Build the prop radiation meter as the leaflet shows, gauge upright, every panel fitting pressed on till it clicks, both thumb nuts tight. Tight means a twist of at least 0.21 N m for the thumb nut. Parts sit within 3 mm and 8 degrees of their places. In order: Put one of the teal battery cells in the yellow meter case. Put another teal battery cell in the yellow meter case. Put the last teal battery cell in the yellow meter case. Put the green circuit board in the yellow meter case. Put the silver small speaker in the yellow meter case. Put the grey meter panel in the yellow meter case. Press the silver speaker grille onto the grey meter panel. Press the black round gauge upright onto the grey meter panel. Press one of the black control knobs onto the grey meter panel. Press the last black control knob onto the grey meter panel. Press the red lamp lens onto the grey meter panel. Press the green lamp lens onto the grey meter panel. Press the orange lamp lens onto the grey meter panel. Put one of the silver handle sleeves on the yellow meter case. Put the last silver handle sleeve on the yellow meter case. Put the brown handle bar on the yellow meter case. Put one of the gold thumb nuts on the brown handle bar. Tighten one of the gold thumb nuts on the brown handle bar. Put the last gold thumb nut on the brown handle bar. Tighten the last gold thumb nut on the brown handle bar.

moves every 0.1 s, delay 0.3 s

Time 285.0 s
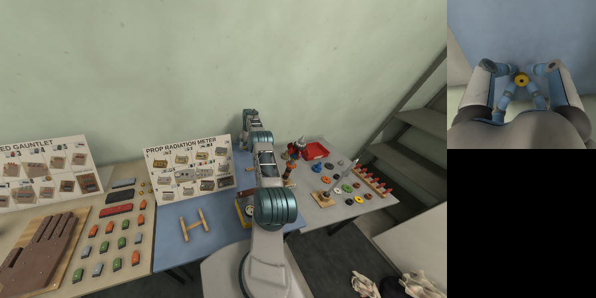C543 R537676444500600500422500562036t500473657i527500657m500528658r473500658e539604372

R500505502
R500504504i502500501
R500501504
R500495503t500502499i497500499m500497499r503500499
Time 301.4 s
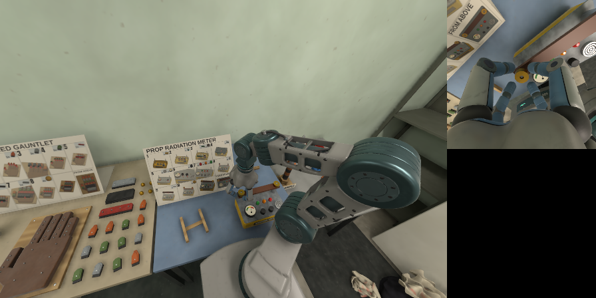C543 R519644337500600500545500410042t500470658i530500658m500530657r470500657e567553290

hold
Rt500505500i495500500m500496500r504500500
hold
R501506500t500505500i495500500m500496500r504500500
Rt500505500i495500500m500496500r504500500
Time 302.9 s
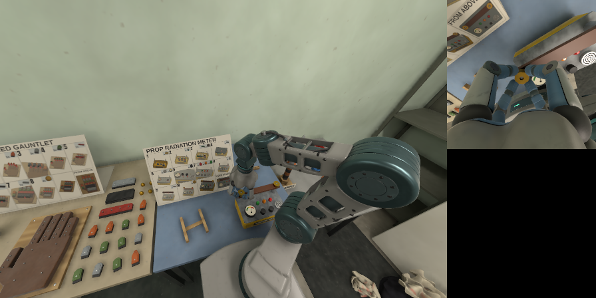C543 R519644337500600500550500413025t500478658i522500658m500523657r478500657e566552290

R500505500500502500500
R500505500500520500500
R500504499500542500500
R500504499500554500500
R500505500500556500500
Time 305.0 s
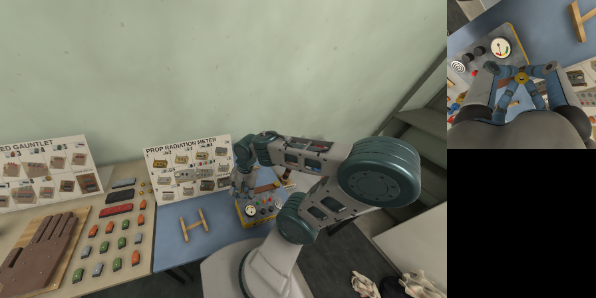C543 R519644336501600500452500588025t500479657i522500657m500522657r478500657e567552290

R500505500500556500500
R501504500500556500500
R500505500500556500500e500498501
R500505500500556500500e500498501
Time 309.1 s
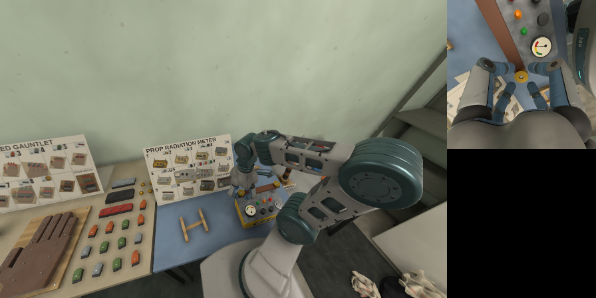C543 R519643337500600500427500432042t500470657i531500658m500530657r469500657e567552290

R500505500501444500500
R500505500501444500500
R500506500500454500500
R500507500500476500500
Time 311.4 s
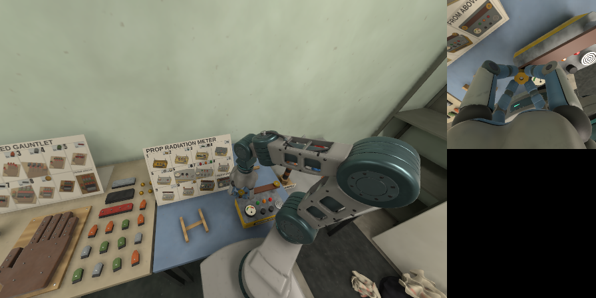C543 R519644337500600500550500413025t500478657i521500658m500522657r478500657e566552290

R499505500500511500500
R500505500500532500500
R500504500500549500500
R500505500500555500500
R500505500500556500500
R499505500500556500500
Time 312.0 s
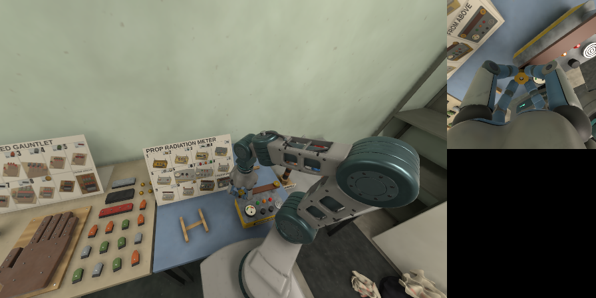C543 R519645337500600500531500405025t500478657i521500657m500522657r478500657e566552290

R499505500500556500500e500498502
R499505500500556500500e499497502
R500504500500556500500
R499505501500556500500
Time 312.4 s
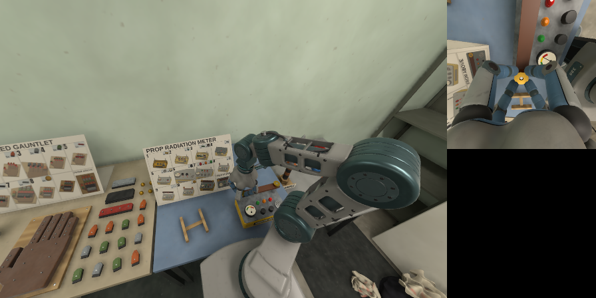C543 R519645337500600500453500412025t500478657i521500657m500522657r478500657e566553290

R500505501500556500500
R500505501500556500500
R500505501500556500500
R500505501500556500500
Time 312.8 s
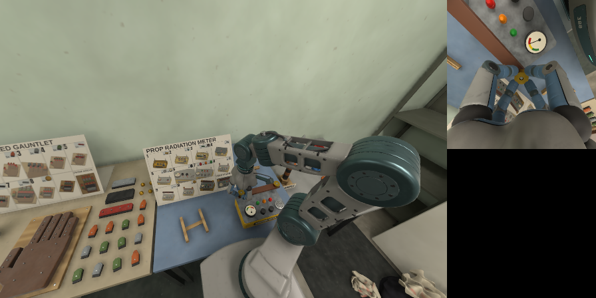C543 R519645337500600500403500475025t500478657i521500657m500522657r478500657e567552290

R500505501500556500500
R500505501500557500500
R500505500500557500500
R501505500500556501500
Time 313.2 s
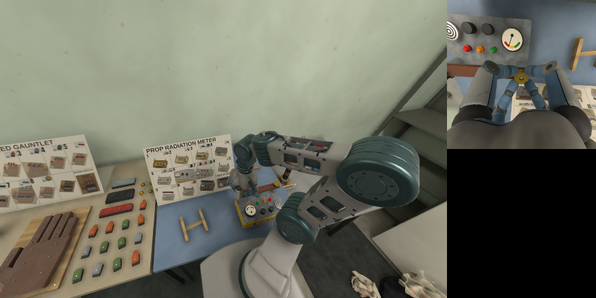C543 R519645337500600500415500553025t500478657i521500657m500522657r478500657e566552290

R501505500500556500500
R501505500500556500500
R500505500500556500500
R500505500500556500500e501498501
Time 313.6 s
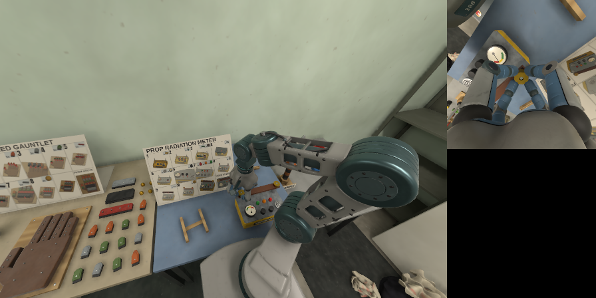C543 R519645337500600500482500598025t500478657i521500657m500522657r478500657e566553290

R500505500500556500500e500497501
R500505500500556500500e500499501
R500505500500556500500e500499499
R500504500500556500500
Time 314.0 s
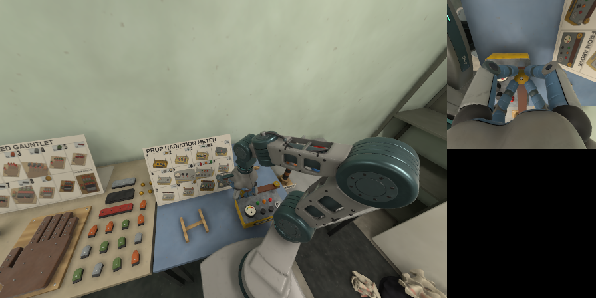C543 R519645337500600500551500586025t500478657i521500657m500522657r478500657e566552290

R500504500500556500500
R500505500500556500500
R500505500501546500500
R500504500500524500500
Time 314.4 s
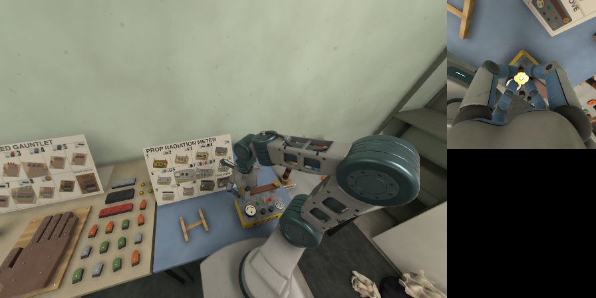C543 R519645337500600500599500512025t500478657i521500657m500522657r478500657e566552291

R500505500500507500500
Rt500505498i490500496m500491496r509500496
Rt500504499i492500497m500492497r507500497
R500504500i493500498m500494498r506500498
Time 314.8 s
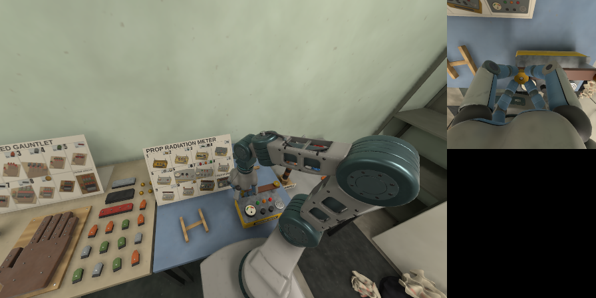C543 R519645337500600500588500452025t500478657i521500657m500522657r478500657e566552290

R500502500t500502499i497500499m500498499r502500499
R500501500500498500500t500499500i501500500m500501500r499500500
R500500500500480500500t500497499i503500499m500503499r497500499
R500501500500458500500t500495499i505500499m500505499r496500499
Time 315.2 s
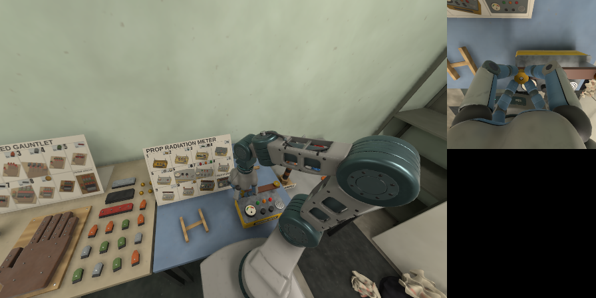C543 R519645337500600500587500451025t500478657i522500658m500522657r477500657e566552290

R499504500500446500500t500494500i507500500m500506500r494500500
R500506499500444500500t500495501i506500500m500505501
R500506499500444500500
R500506500500444500500
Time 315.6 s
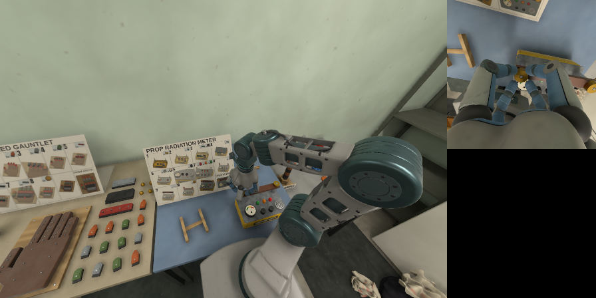C543 R519643337500600500598500479031t500475657i525500657m500525657r475500657e567552290

R500505500500444500500m500501500
R500505500500444500500
R501505500500444500500
R500505500500444500500
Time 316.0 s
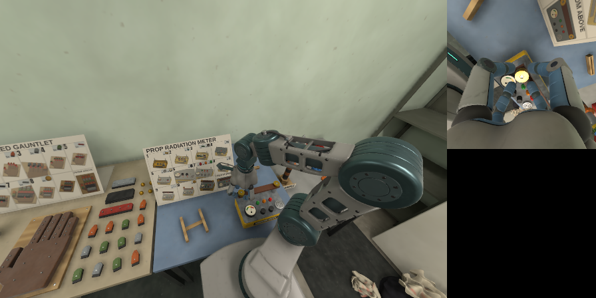C543 R519643336500600500587500548040t500470657i530500657m500529657r470500657e567552290

R499505500500444499500
R500505500500444499500
R500505500500444500500
R500505500500444500500
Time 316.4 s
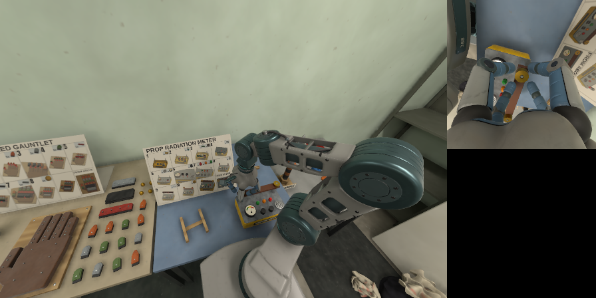C543 R519644336499600500514500599041t500470657i530500657m500530657r470500657e567552289

R500505500500444500500
R499505500500444500500
R500505500500445500500
R500505500500445500500
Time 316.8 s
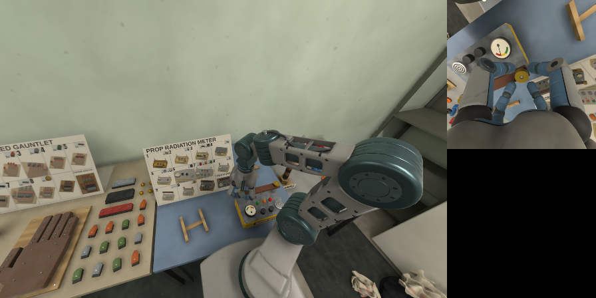C543 R519644337500600500437500578041t500470657i530500657m500530657r470500657e567552290

R500505500500444500500
R500505500501444500500
R500505500501444500500
R500505500500444499500
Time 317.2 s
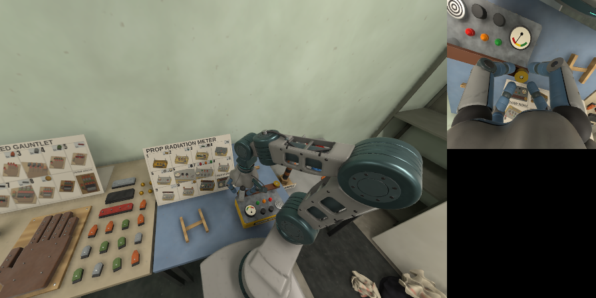C543 R519644337500600500400500507041t500470657i530500657m500530657r470500657e567552290

R500505500500444499500
R500504500500444500500
R500505500500444500500
R500505500501444500500
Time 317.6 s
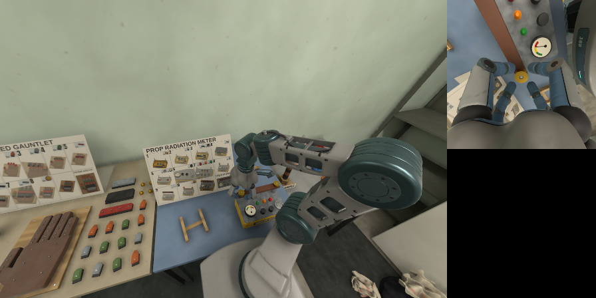C543 R519644337500600500427500432041t500470657i530500657m500530657r470500657e567552290

R499505500500444500500
R500505500500447500500
R500506500500465500500
R500508500500486500500
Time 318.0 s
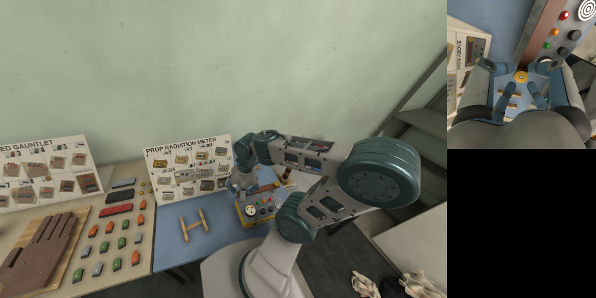C543 R519644337500600500500500400041t500470657i530500657m500530657r470500657e567553290

hold
hold
hold
Rt500505500i496500500m500495500r504500500
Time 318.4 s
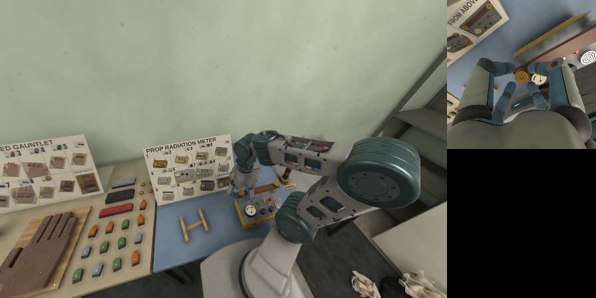C543 R519644337500600500550500413041t500470657i530500657m500530657r470500657e566552290

Ri495500500
Rt500505500m500495500
Rt500505500i495500500m500495500r504500500
Rt500505500i495500500m500495500r504500500
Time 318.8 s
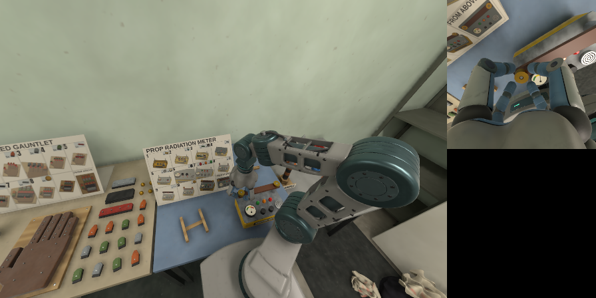C543 R519644337500600500550500413037t500472658i529500657m500528657r472500657e566552290

Rt500505500i495500500m500495500r504500500
Rt500500499i495500500m500500499r504500501
Rt500502499i498500499m500497499r501500500
Rt500506498i494500497m500493497r505500498
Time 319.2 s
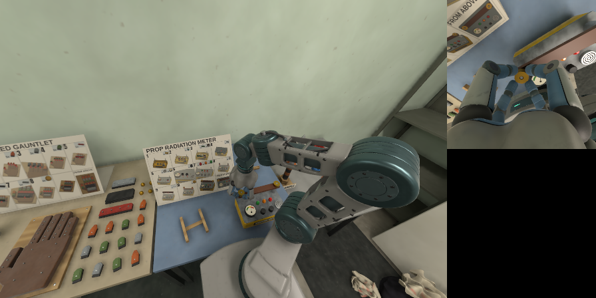C543 R519644337500600500550500413027t500477658i523500658m500523658r476500657e566552290

Rt500509497i490500495m500488495r509500495
R500505499500502500500t500509496i488500494m500487494r511500494
R500504499500520500500i489500495r510500495
R500504499500542500500m500488495
R500504500500554500500
R500504500500556500500
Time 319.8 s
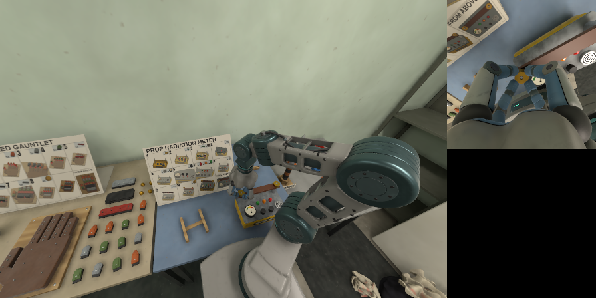C543 R519644337500600500549500413025t500479658i522500657m500522657r478500657e567552290

R500504500500556500500
R500504500500556500500e500498502
R500504500500556500500e500497501
R500504500500556500500
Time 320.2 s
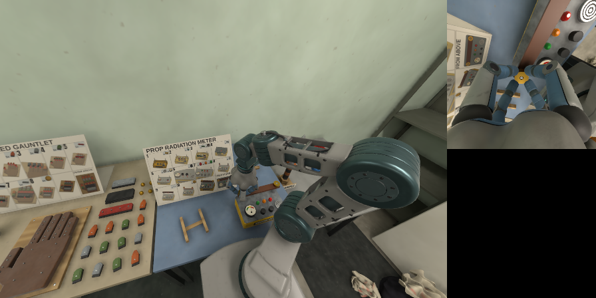C543 R519644337500600500482500402025t500479657i522500657m500522657r478500657e567553290

R500504500500556500500
R500504500500556500500
R500504500500556500500
R500504500500556500500
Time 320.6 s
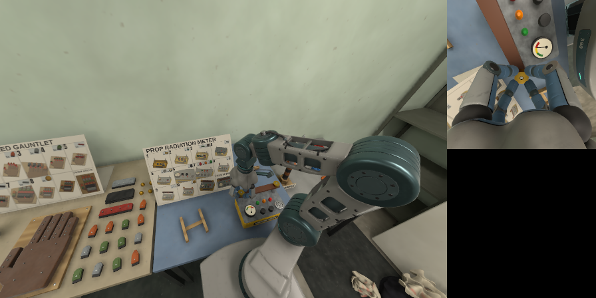C543 R519644337500600500416500446024t500479657i522500657m500522657r478500657e566552290

R500504500500556500500
R500505500500556500500
R500505500500556500500
R500505500500556500500
